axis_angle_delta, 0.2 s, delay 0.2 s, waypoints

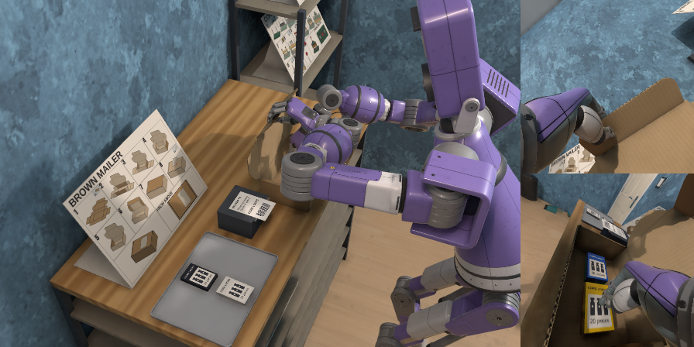R 503 -157 860, 1 0 -100, 44 90 0, 0, tips 15 55 119, 22 46 124, 6 50 124, -13 50 122. L 565 -65 1081, 83 0 -56, -56 1 -83, 0, tips 15 -39 124, 21 -51 126, 6 -52 124, -12 -52 122. Base. Camera 66 1130 2067, 30 -66 -68, -91 -41 0

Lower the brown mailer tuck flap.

right position: -0.2 0.0 -0.5; rotation: -0.23 0.96 0.18 0.6; gripper: 0.0; thumb: 0.5 2.7 -1.8; index: -0.3 -2.0 -1.1; middle: -0.1 -1.2 -0.6; ring: 0.0 0.1 0.0
left position: 0.0 0.1 -0.2; rotation: -0.03 -0.99 0.14 1.7; thumb: 0.6 -4.2 -2.5; index: -0.3 2.7 -1.5; middle: -0.2 1.0 -0.5; ring: 0.1 0.6 -0.3
base: 0.0 0.1 0.0
